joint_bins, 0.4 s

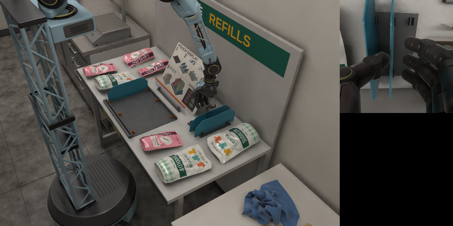R joints 47 79 10 80 -17 25 -113, 604 -435 160, -1 7 -100, 10 99 6, 20, tips 0 -23 176, 30 21 178, 0 21 178, -30 21 178. Torso joints 988. Camera -361 -1431 1301, 44 61 -66, 81 -59 0

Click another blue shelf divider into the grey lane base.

124 137 131 105 129 142 129 34 128 128 128 128 128 128 128 128 128 128 128 128 128
